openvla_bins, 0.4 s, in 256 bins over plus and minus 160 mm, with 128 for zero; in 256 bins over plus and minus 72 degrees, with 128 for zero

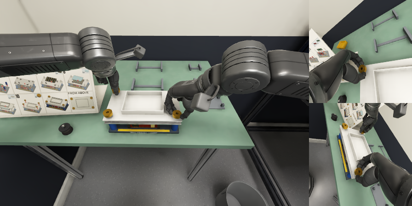R 74 32 411, 1 70 71, -72 -49 49, 22, tips 14 28 124, 24 66 125, 6 65 125, -10 43 56, -22 41 51. L -151 -53 494, 0 70 72, 37 67 -65, 22, tips 15 -28 124, 24 -66 125, 6 -65 125, -10 -42 57, -21 -41 52. Base. Head 1 35. Camera 423, 0 -69 -72

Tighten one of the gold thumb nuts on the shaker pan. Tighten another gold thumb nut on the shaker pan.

127 128 128 129 176 178 18 128 128 128 128 128 128 128 128 128 128 128 128 128 128 128 127 128 128 128 176 178 18 128 128 128 128 128 128 128 128 128 128 128 128 128 128 128 128 128 128 128 128
